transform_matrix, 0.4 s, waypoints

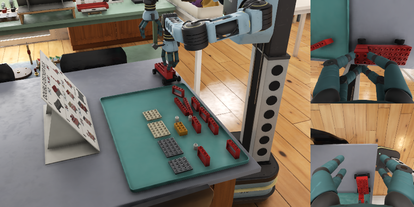R 459 -283 920, 0 1 -100, -98 -21 0, 80, tips 19 -48 131, 19 48 131, -19 48 131, -19 -48 131. L 391 7 855, -1 1 -100, 30 -95 -1, 18, tips 19 15 130, 19 -20 131, -19 -4 130, -19 2 129. Base. Camera 574 1417 1510, -6 -85 -52, -100 9 -3
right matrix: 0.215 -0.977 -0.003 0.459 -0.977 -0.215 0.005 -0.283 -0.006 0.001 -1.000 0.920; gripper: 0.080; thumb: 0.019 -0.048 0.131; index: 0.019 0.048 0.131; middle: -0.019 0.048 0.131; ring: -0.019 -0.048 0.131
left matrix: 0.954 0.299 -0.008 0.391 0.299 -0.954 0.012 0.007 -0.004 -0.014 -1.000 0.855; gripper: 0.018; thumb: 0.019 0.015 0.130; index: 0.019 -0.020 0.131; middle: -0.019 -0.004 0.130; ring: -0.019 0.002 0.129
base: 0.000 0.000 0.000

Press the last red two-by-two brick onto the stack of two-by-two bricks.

right matrix: 0.210 -0.978 -0.001 0.459 -0.978 -0.210 -0.005 -0.282 0.005 0.002 -1.000 0.921; index: 0.019 0.049 0.131; middle: -0.019 0.049 0.131; ring: -0.019 -0.049 0.131
left matrix: 0.954 0.299 -0.008 0.391 0.299 -0.954 0.012 0.007 -0.004 -0.014 -1.000 0.852; gripper: 0.004; thumb: 0.019 -0.006 0.120; index: 0.019 0.014 0.113; middle: -0.019 0.023 0.109; ring: -0.019 -0.026 0.108
